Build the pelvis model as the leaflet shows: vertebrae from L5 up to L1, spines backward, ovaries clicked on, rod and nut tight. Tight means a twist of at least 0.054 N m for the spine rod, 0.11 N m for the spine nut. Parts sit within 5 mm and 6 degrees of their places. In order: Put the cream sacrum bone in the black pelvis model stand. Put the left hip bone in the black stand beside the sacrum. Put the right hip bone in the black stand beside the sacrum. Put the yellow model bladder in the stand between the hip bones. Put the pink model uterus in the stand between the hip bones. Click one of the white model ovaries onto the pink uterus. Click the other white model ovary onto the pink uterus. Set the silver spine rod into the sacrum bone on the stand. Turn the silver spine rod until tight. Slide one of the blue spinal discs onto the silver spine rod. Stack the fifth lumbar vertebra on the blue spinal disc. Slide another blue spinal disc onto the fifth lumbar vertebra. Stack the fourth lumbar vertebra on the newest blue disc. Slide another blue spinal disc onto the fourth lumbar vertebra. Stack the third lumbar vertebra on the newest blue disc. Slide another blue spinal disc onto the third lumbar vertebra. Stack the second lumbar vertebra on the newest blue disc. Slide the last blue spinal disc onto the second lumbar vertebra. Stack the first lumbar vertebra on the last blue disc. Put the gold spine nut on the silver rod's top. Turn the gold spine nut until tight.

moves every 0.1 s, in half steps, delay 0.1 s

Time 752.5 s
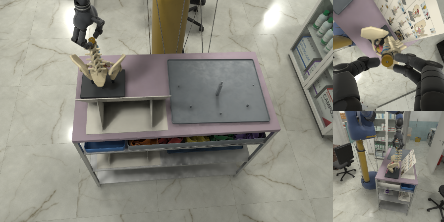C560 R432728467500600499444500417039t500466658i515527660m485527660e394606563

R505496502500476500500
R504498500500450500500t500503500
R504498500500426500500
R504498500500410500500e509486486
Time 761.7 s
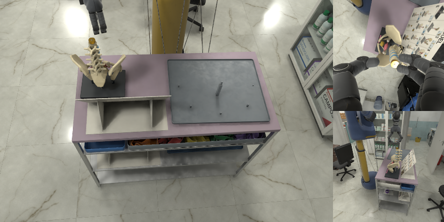C560 R442713480500600499541500409043t500467659i515532660m485532660e398593575

R541484553502472499500
R530488539502480499500e499500519
R520492525502488499500
R511496512502494499500
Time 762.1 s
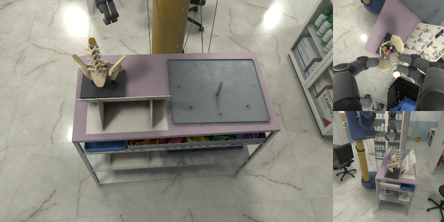C560 R448711489500600500555500416043t500467659i515532660m485532660e399591580

hold
hold
R503498501500500500500
hold
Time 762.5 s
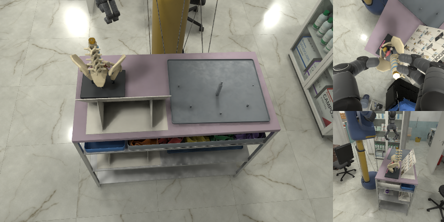C560 R448711490500600500556500417043t500467659i515532660m485532660e399591580

hold
hold
hold
hold
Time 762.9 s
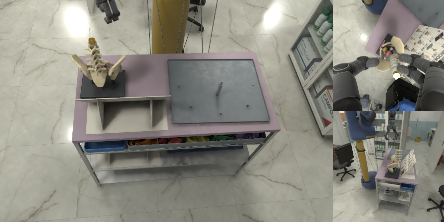C560 R448711490500600500556500417043t500467659i515532660m485532660e399591581

hold
hold
hold
hold
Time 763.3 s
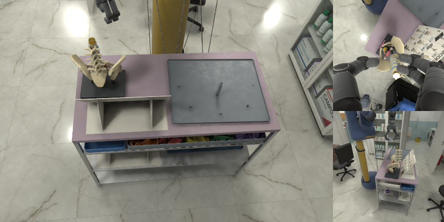C560 R448711490500600500556500417043t500467659i515532660m485532660e399591581

done
